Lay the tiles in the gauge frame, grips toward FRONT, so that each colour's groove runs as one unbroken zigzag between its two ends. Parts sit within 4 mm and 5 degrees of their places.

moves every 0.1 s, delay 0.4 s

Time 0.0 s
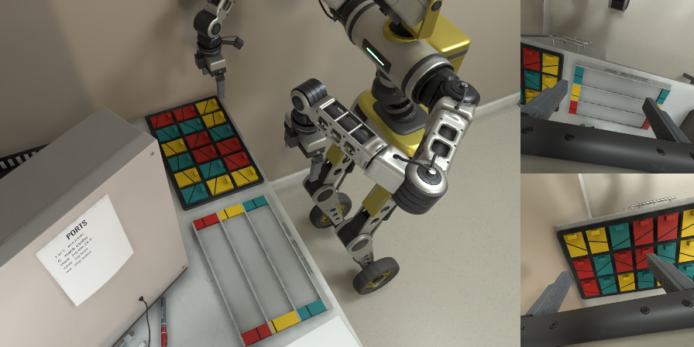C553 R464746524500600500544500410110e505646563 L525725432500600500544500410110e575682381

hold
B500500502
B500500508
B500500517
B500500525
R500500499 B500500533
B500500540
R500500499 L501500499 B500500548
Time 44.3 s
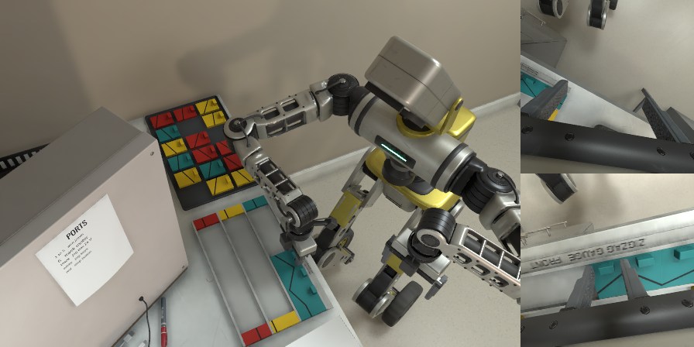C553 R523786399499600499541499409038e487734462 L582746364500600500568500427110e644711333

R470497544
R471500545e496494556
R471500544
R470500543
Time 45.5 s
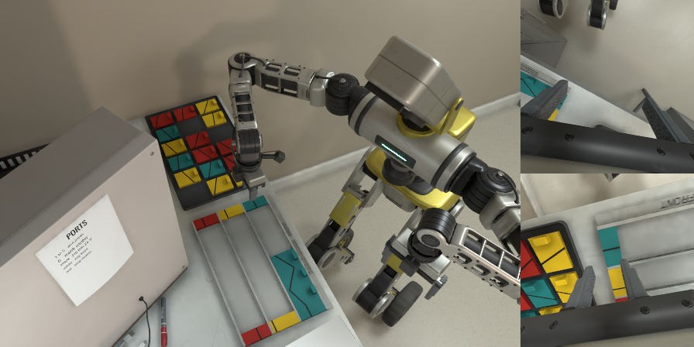C553 R491778448500600498541499409038e488725518 L582746364500600500568500427110e645711333

R475503538
R480505530
R487507520
R492506512
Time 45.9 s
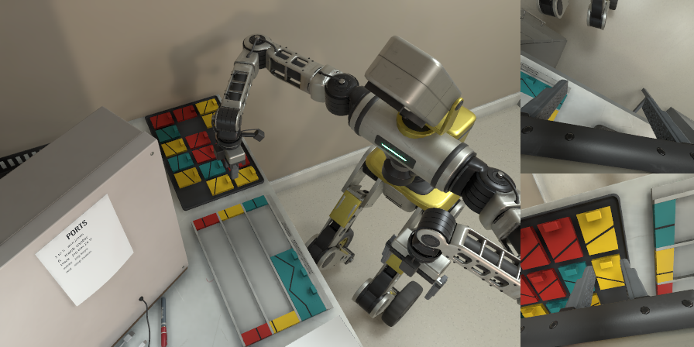C553 R477778467500600499541499409038e498722535 L582746364500600500568500427110e645711333

R496504506
hold
hold
hold
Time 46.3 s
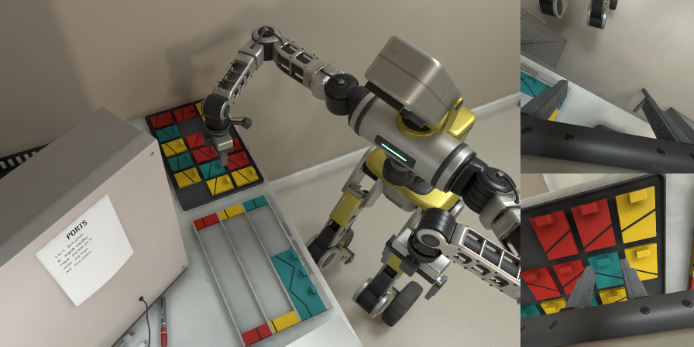C553 R470780479500600499541499409038e505720542 L582746364500600500568500427110e645711333

hold
hold
R500499499
hold
R500500499
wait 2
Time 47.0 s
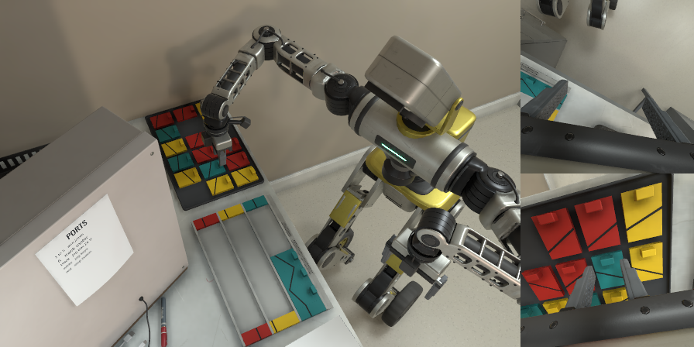C553 R469781480500600499541499409038e505720542 L582746364500600500568500427110e644711333

R499506500
R499512500
R500514500
R500513500
R500511500
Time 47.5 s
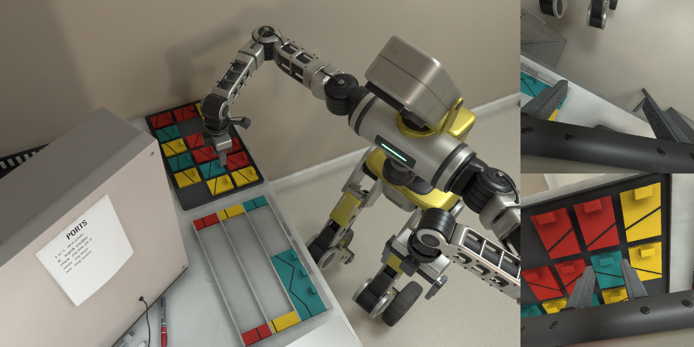C553 R469781479500600499541499409038e505720542 L582746364500600500568500427110e644711333

R500508500
R500504500
hold
hold
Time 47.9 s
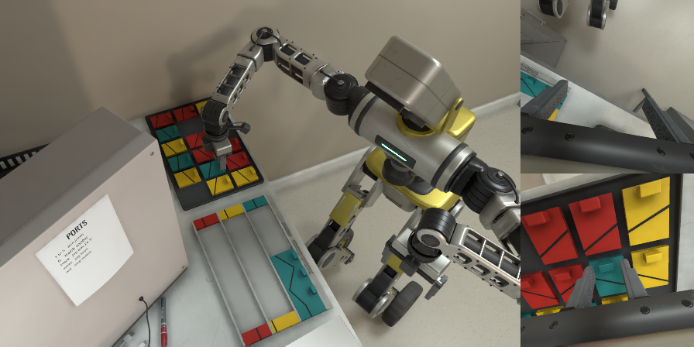C553 R469787479500600499541499409038e505720541 L582746364500600500568500427110e644711333

R500500500500500500462
hold
hold
hold
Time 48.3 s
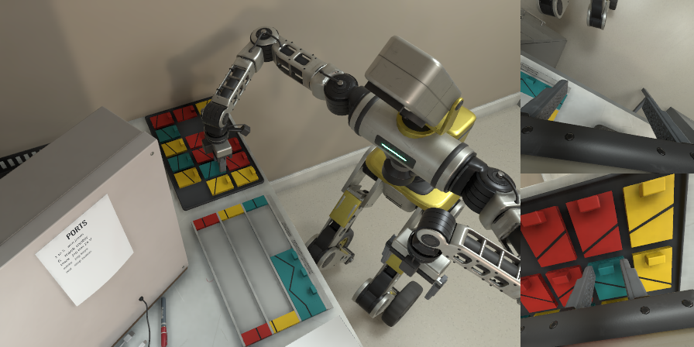C553 R469788479500600499541499409038e504720541 L582746364500600500568500427110e644711333

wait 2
R500494500
R501487499
R506482492
R512480483500501501500
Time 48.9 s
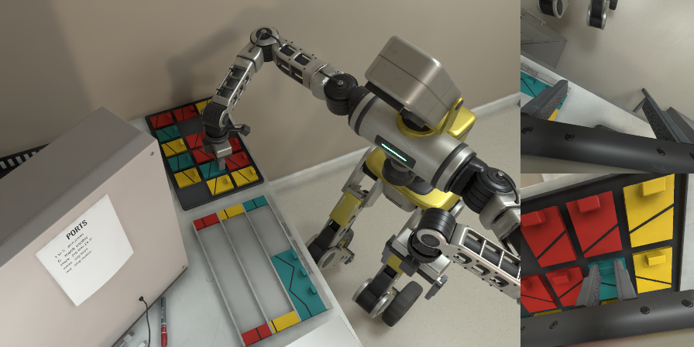C553 R469788479500600499541499409021e504720541 L582746364500600500568500427110e644711333

R521485472500500502500
R527492464499500502500
R529497460499500502500
R529499459499500502500e478506473
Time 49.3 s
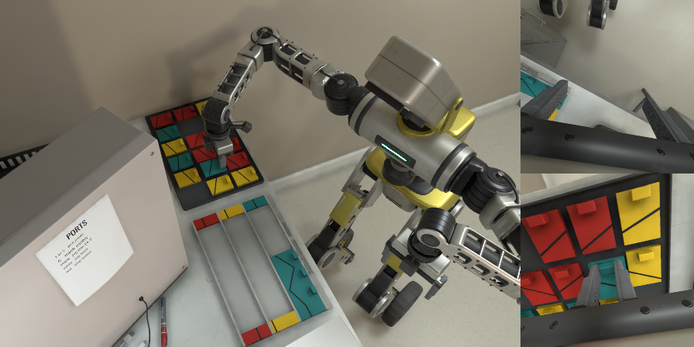C553 R471782477499600499540499409021e504720541 L582746364500600500568500427110e644711333

R529500459499500502500e477504468
R530501458e476505463
R530501459498500501500e479508459
R529499459498500502500
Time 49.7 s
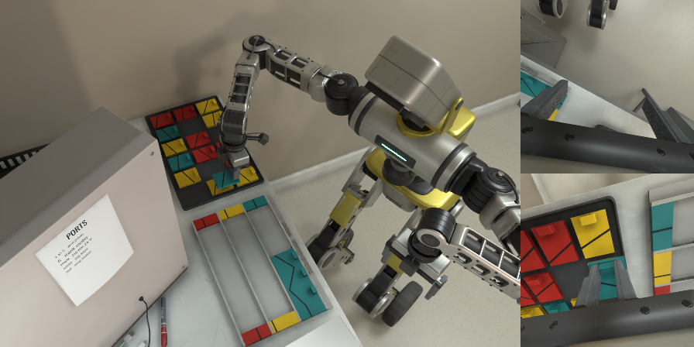C553 R482779461496600498540500408021e498723534 L582746364500600500568500427110e644711333

R529499460499500502500
R529500459499500502500
R529500459499500502500
R528501460499500502500
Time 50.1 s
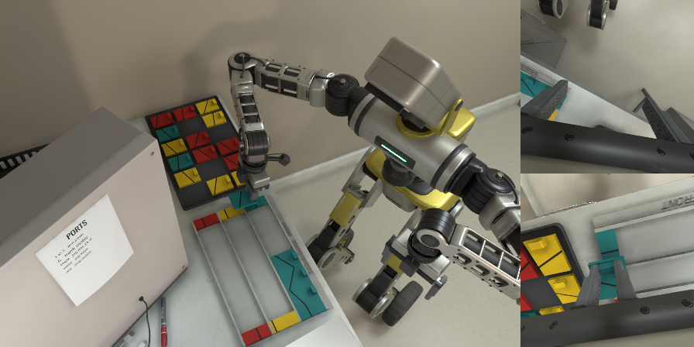C553 R495779443493600497540500408021e488725518 L582746364500600500568500427110e644711333

R525502465
R520504473499500501500
R513505482e503501476
R508505489499499501500
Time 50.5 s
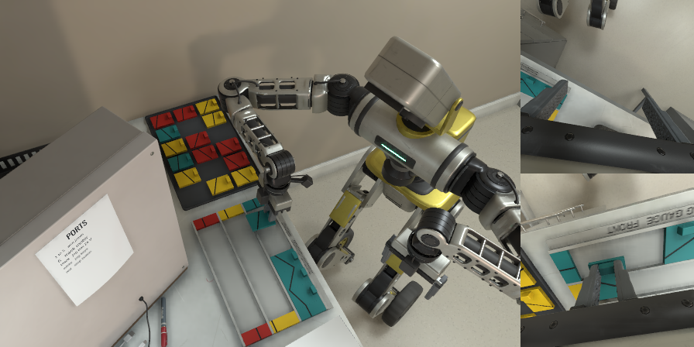C553 R508779424490599496540500408021e482729495 L582746364500600500568500427110e644711333

R504502494
hold
hold
hold
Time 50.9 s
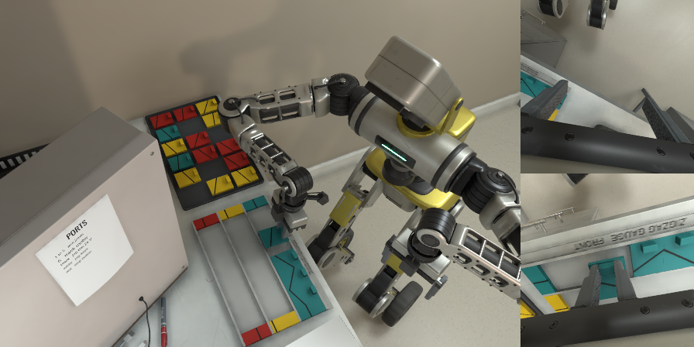C553 R516781414488599495540500408021e483730478 L582746364500600500568500427110e644711333

hold
hold
R499500501
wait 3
R501507500
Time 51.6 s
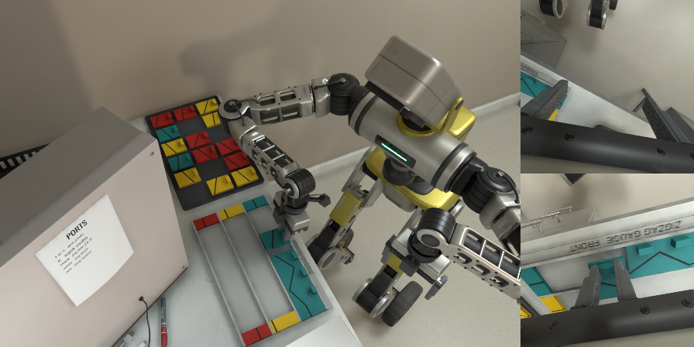C553 R516781413488599494541500409021e483731476 L582746364500600500568500427110e645711333

R501513500500499501500
R501513499
R502509499
R505505497
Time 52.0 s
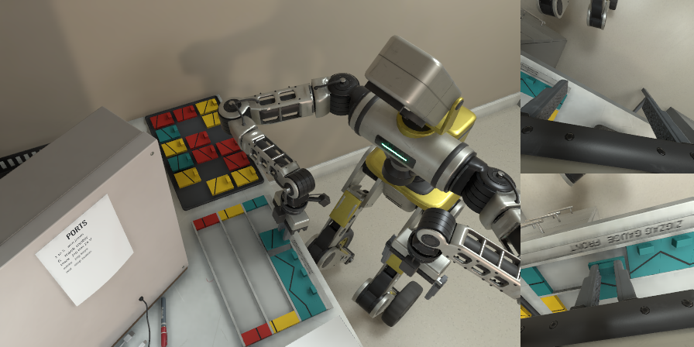C553 R516782413488599494541500409021e483731476 L582746364500600500568500427110e645711333

R508502496500500499500
R506501497501500496500
R503502499503500493500
R502503500503500491500
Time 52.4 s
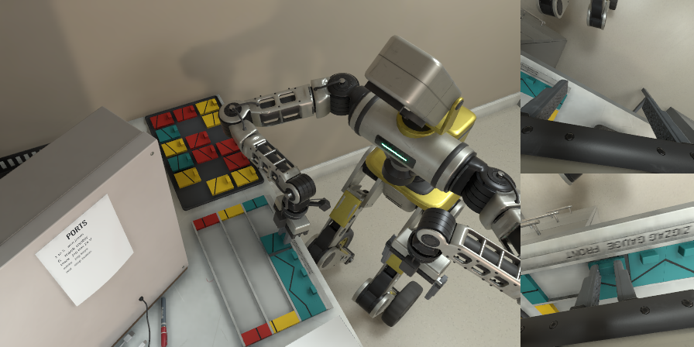C553 R517787413487599494541500409021e483733476 L582746364500600500568500427110e645711333

R501504500503500492500
R501504501502500495500
R501502501
hold
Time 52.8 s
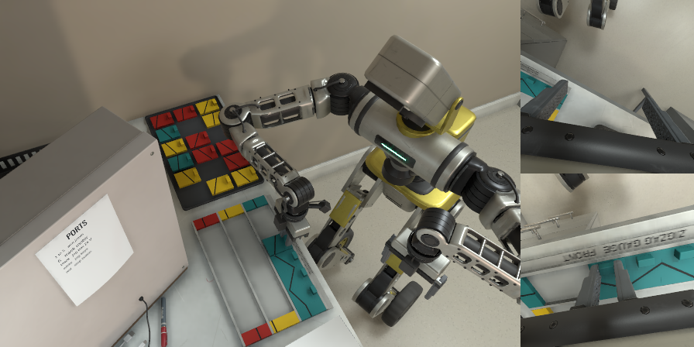C553 R518787412493600497541500409021e484734474 L582746364500600500568500427110e644711333

hold
R501502501500500499517
hold
R500501501
hold
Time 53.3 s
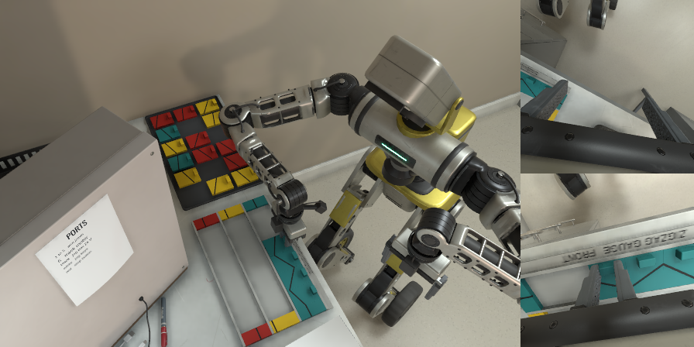C553 R518788412498600499541499409021e484735475 L582746364500600500568500427110e645711333

hold
hold
R500493500
R499486501
R495480506
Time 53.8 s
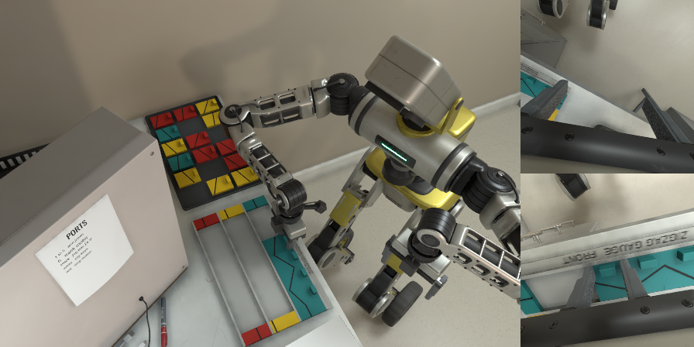C553 R518788412499600498541499409038e484735476 L582746364500600500568500427110e645711333

R489478513
R480483524
R471489533
R468495538e501490550
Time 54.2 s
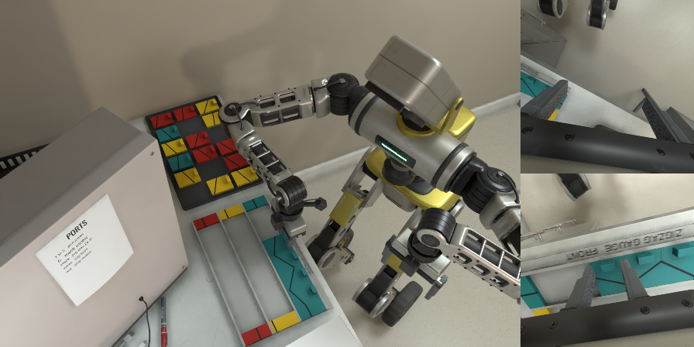C553 R518784413499600498541499409038e483734476 L582746364500600500568500427110e645711333

R468499539501500500500
R467501539
R466501539
R467501539
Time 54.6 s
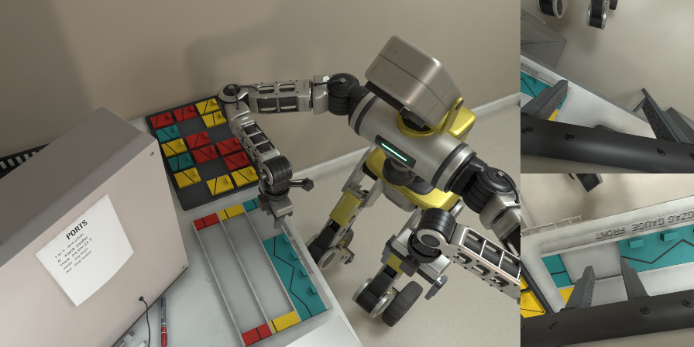C553 R508777424499600498541499409038e482730489 L582746364500600500568500427110e645711333

R468500539
R468500538
R467500538
R467500538
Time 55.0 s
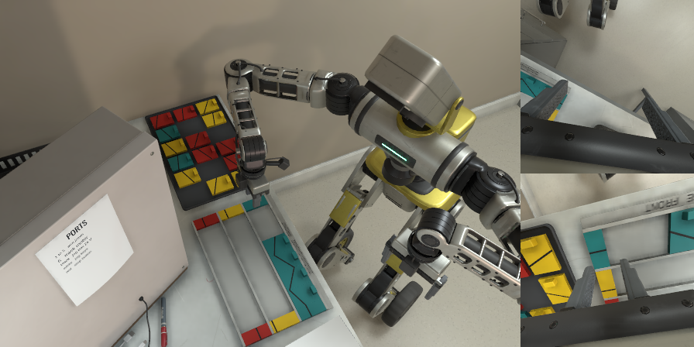C553 R493778442499600499541499409038e486726512 L582746364500600500568500427110e645711333

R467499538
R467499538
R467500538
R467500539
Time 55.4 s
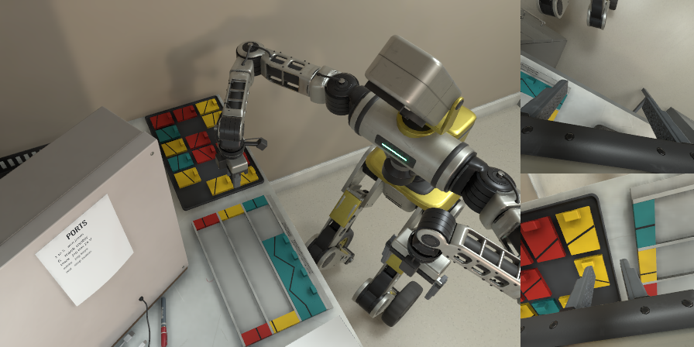C553 R479778459499600499541499409038e494724528 L582746364500600500568500427110e645711333

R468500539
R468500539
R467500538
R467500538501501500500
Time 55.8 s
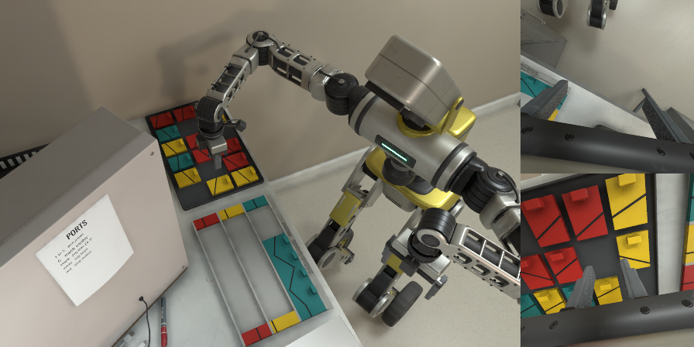C553 R464777476499600499541499409038e501721538 L582746364500600500568500427110e645711333

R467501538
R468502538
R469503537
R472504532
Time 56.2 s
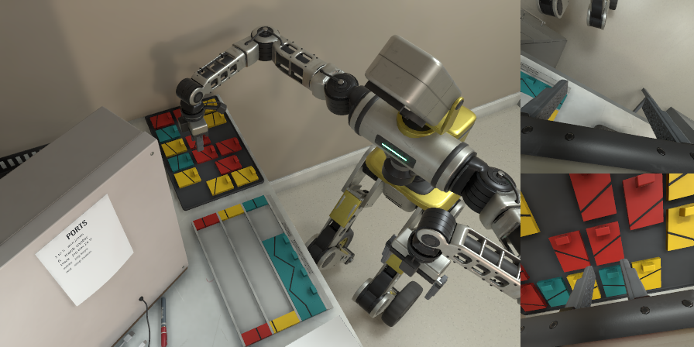C553 R450777493499600499541499409038e504719541 L582746364500600500568500427110e645711333

R477505525
R484506517
R491506510
R496504505
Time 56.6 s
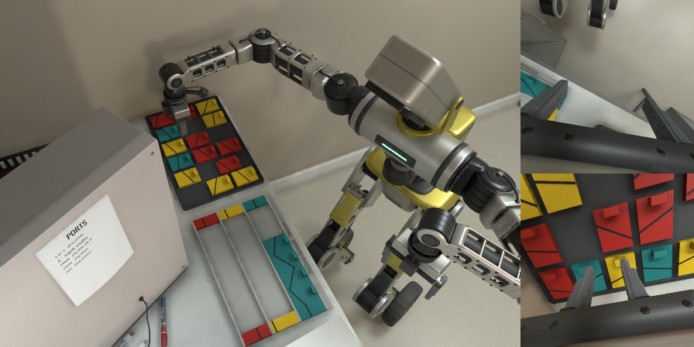C553 R436778510500600499540499408038e502720539 L582746364500600500568500427110e645711333

hold
R500500500500500500500
hold
R500501500
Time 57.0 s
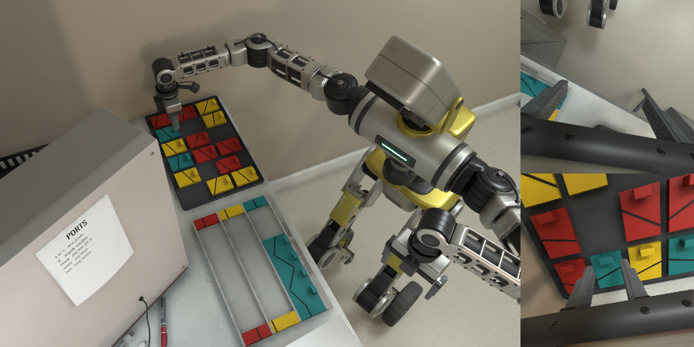C553 R430781516500600499540500409038e499722536 L582746364500600500568500427110e645711333

R500505500
R501511500
R501514500
R501513500
R501510500
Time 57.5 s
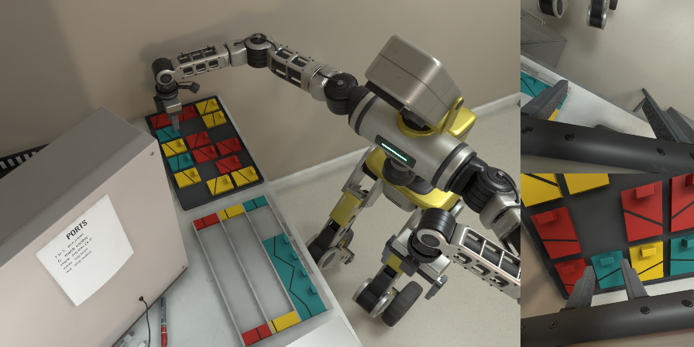C553 R430781517500600499540500409038e499722536 L582746364500600500568500427110e645711333

R500508500
hold
hold
hold
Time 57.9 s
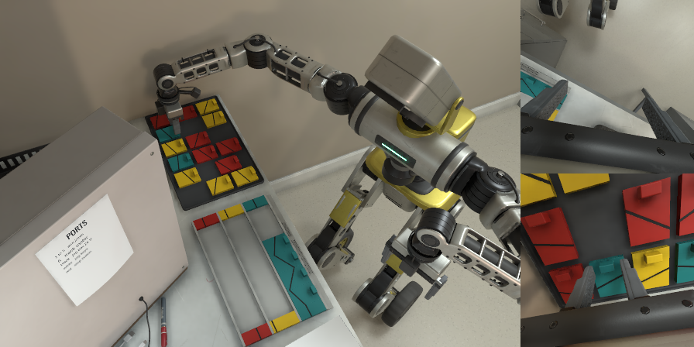C553 R430787517500600499540500409038e499723536 L582746364500600500568500427110e645711333

R500500500500500500462
hold
hold
hold
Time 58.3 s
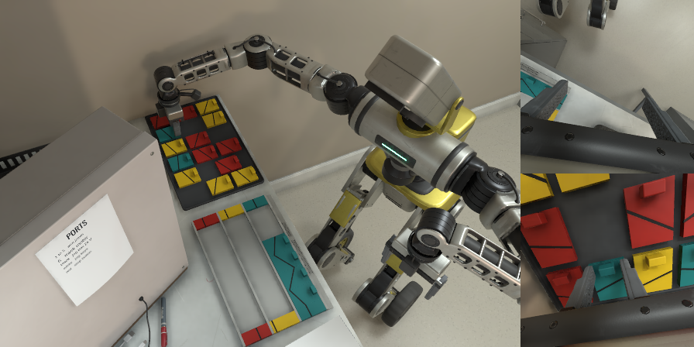C553 R430788517500600499540500409038e499723536 L582746364500600500568500427110e645711333

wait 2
R500493500
R502486499
R508481492
R516481483500500501500
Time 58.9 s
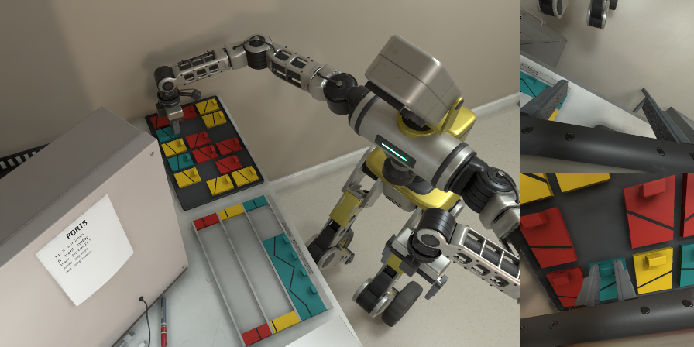C553 R430788517500600499540500409021e499723536 L582746364500600500568500427110e645711333

R525486472499500501500
R532492465499500501500
R535497461499500501500
R536500459499500501500
